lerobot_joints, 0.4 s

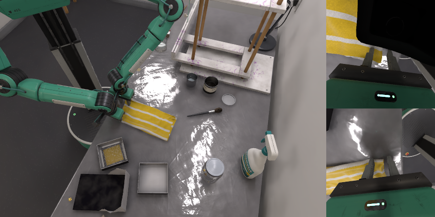R joints 35 -3 -70 61 -137 78 107, 470 112 15, -14 9 -99, -75 -66 5, 34. L joints 58 36 -116 99 53 -56 35, 397 184 15, -4 1 -100, -71 -70 3, 35. Torso joints 931. Camera 1034 119 948, -47 21 -86, 43 90 -1
{"right_j1.pos": 35.2, "right_j2.pos": -2.6, "right_j3.pos": -70.4, "right_j4.pos": 61.3, "right_j5.pos": -137.5, "right_j6.pos": 78.5, "right_j7.pos": 106.8, "right_grip.pos": 31, "left_j1.pos": 58.3, "left_j2.pos": 36.1, "left_j3.pos": -116.1, "left_j4.pos": 98.9, "left_j5.pos": 53.2, "left_j6.pos": -55.6, "left_j7.pos": 35.1, "left_grip.pos": 32, "t1.pos": 931.2}

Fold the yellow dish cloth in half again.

{"right_j1.pos": 35.2, "right_j2.pos": -3.0, "right_j3.pos": -70.4, "right_j4.pos": 60.0, "right_j5.pos": -137.2, "right_j6.pos": 78.4, "right_j7.pos": 106.3, "right_grip.pos": 32, "left_j1.pos": 58.3, "left_j2.pos": 36.6, "left_j3.pos": -116.4, "left_j4.pos": 99.3, "left_j5.pos": 53.6, "left_j6.pos": -56.2, "left_j7.pos": 34.8, "left_grip.pos": 32, "t1.pos": 930.7}
